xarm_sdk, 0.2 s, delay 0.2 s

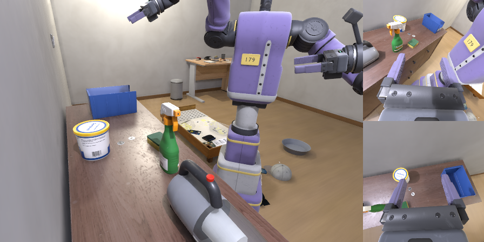R 149 -470 457, 47 -73 -50, -80 -59 12, 68. L 300 92 345, -17 -96 -21, -98 13 17, 68. Camera 903 -52 413, -88 -25 -40, -28 96 3
right.set_servo_cartesian([149.3, -469.6, 457.5, 166.8, -59.2, -41.9])
right.set_gripper_position(850)
left.set_servo_cartesian([299.7, 92.1, 345.4, 142.2, -74.2, -61.0])
left.set_gripper_position(850)

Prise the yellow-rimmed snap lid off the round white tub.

right.set_servo_cartesian([149.6, -469.2, 452.7, 166.8, -59.2, -41.9])
left.set_servo_cartesian([299.1, 92.1, 340.1, 142.2, -74.2, -61.0])
